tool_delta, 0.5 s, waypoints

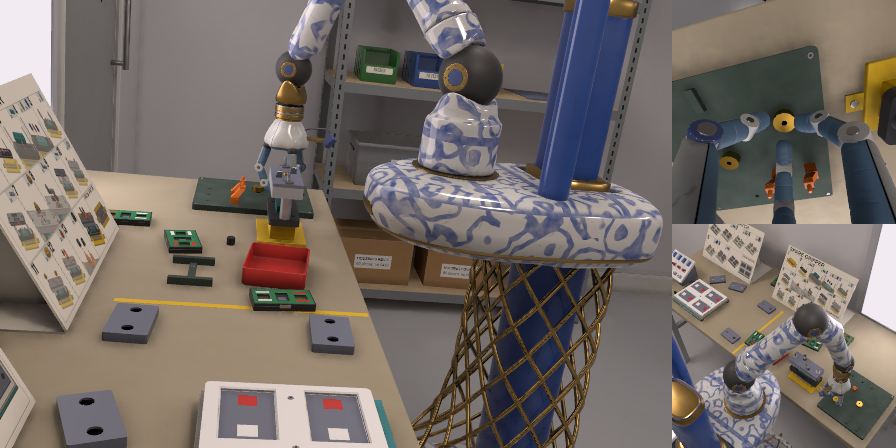R -70 391 1523, 0 100 0, -60 0 -80, 27, tips 0 -25 146, 17 10 145, -18 10 145. Base. Camera 426, 3 29 96, 99 -12 0

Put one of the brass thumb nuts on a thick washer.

R500500521500500500497t500505501i497498502m497502502
